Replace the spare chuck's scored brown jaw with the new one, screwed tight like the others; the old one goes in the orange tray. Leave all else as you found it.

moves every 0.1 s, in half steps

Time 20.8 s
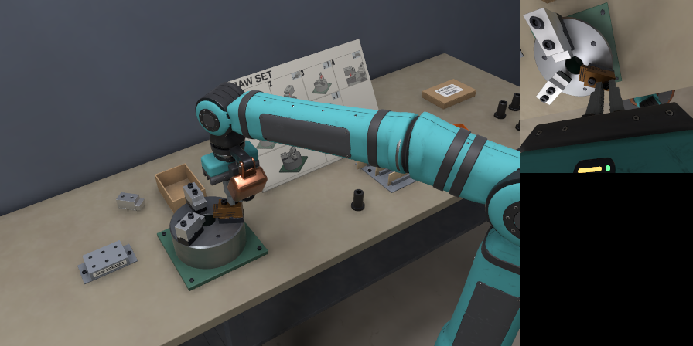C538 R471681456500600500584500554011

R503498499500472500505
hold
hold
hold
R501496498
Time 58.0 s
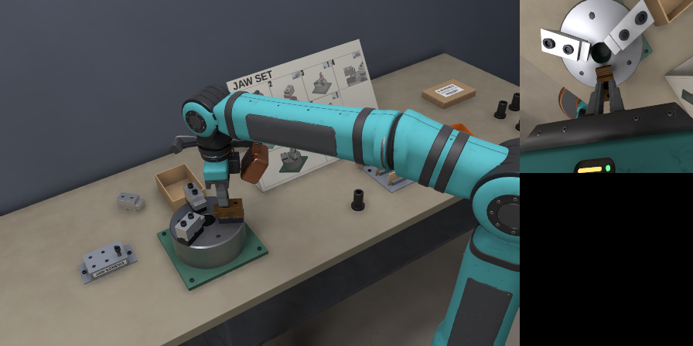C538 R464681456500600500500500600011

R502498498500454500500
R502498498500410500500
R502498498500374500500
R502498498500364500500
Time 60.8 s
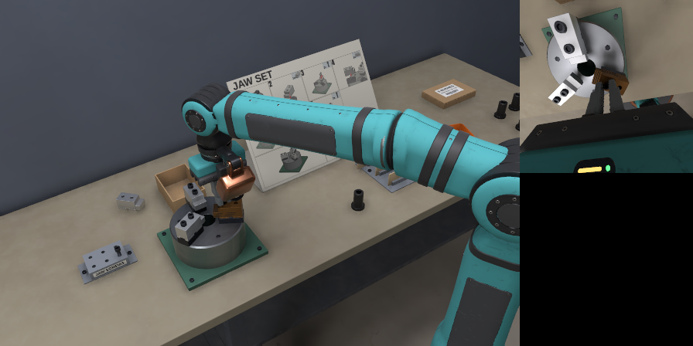C538 R464681456500600500583500556011

R503498499500472500508
hold
R501496498500526500500
R501496498500572500500
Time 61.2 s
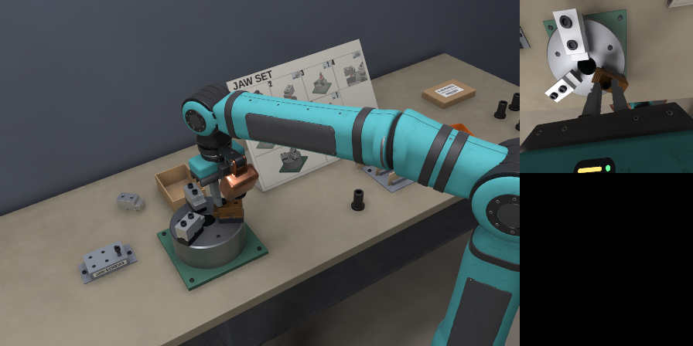C538 R464681456500600499583500556019

R501498498500612500500
R503498499500632500500
R502498501502638501500
R502498500502640500500
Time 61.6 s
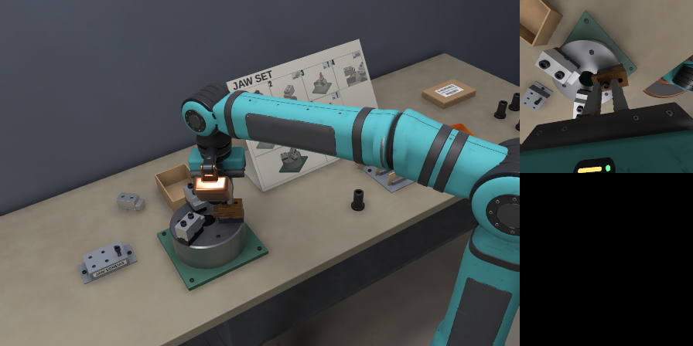C538 R464681456500600500599500484019

R502498500500640500500
R501498498500640500500
R502498499500638500500
R502498499501638502500
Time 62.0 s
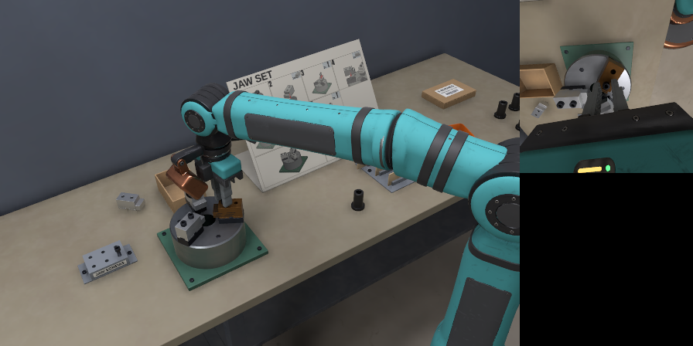C538 R464681456501600500556499417019

R501498498502638501500
R503498499502640501500
R502498499500640500500
R502498498500640502500
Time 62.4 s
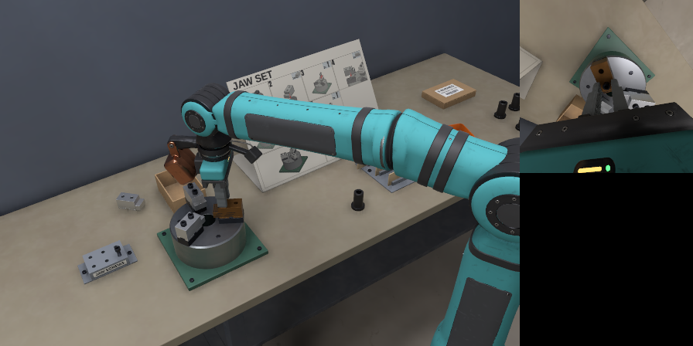C538 R464681456500600500478500402019

R502498498500640502500
R502496499501638502500
R502496499500638500500
R501498499500638500500
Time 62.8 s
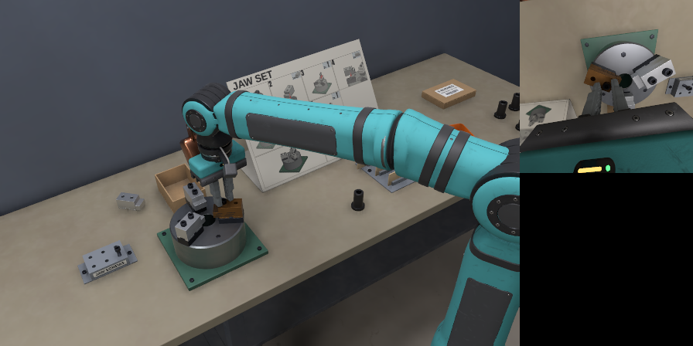C538 R464681456500600500414500449019

R501498498500640500500
R503498499501640498500
R502498500500640500500
R502498500500638500500
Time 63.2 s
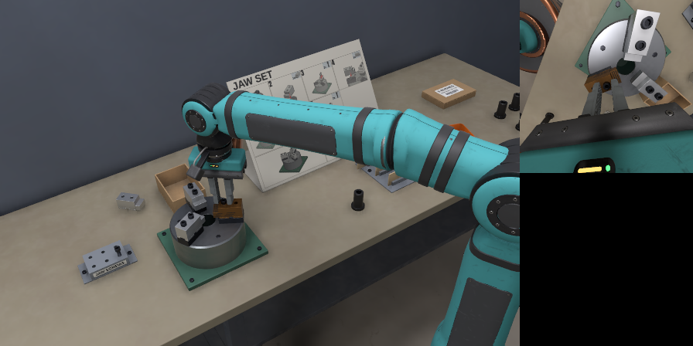C538 R464681456500600500404500528019

R502498500500638500500
R502498499500640500500
R502498499500640500500
R501498499500638500500
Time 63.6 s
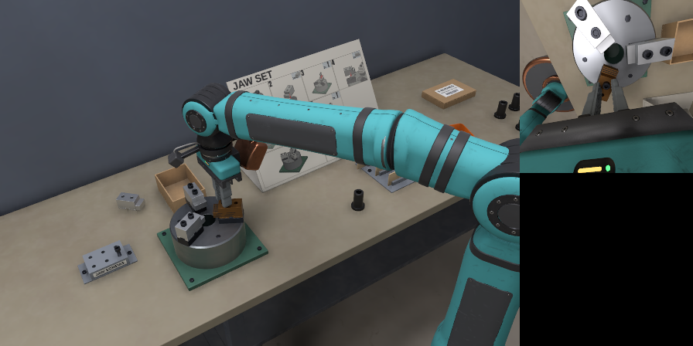C538 R464681456500600500455500589019

R501498498500624500500
R501498498500584500500
R500498498500542500481
hold
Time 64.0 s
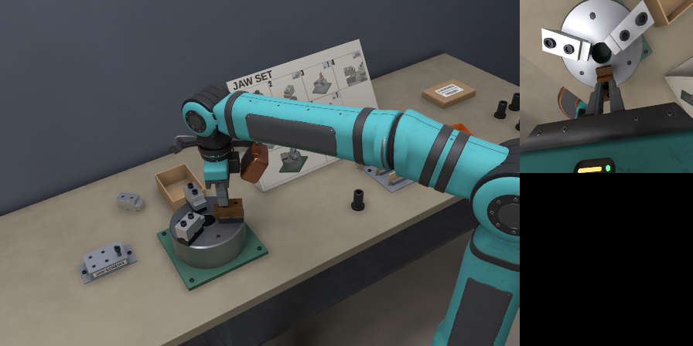C538 R464681456500600500500500600011

R502498498
hold
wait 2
R502498498500454500500
R502496498500410500500
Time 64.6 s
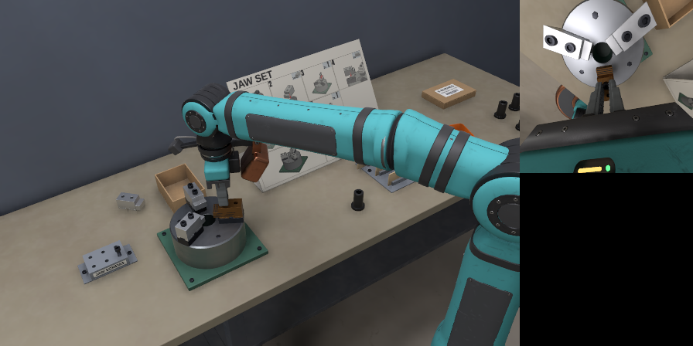C538 R464681456500600500488500599011

R502496498500374498500
R502496498500364498500
R503496499500360500500
R501496498500360500500
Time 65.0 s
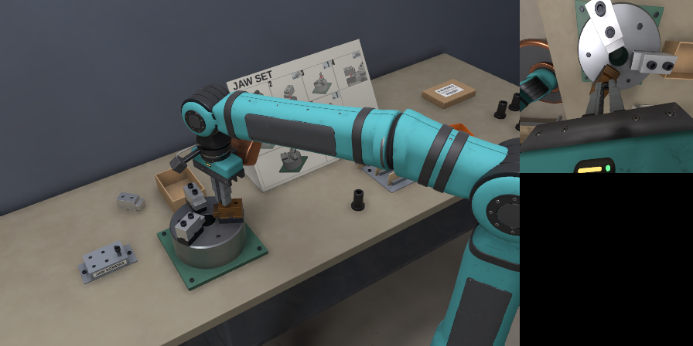C538 R464681456500600500421500561011

R501496499500360500500
R502496499500360500500
R502496499500362500500
R502496498500362500500
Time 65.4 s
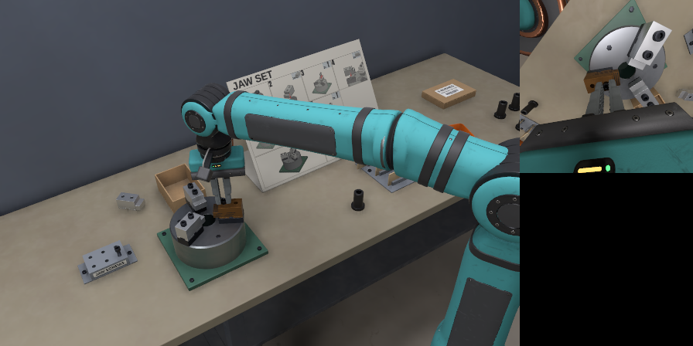C538 R464681456500600500401500484011

R502496498500362500500
R502496499500360500500
R503496499498360499500
R501496498498360499500
